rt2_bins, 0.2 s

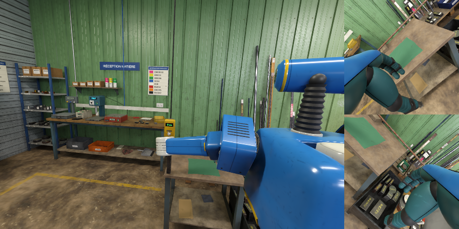R 447 -217 183, 0 -1 -100, 100 9 0, 65, tips 15 6 125, 22 87 125, 4 87 125. L 443 196 171, 0 0 -100, -100 1 0, 61, tips 15 -9 124, 21 -85 126, 4 -85 125. Base. Camera -472 388 653, 97 13 -18, 14 -99 4

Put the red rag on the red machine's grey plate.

0 128 129 128 127 128 128 82 128 128 128 128 128 128 128 128 128 128 129 128 128 128 128 94 128 128 128 128 128 128 128 128 128 142 167 128
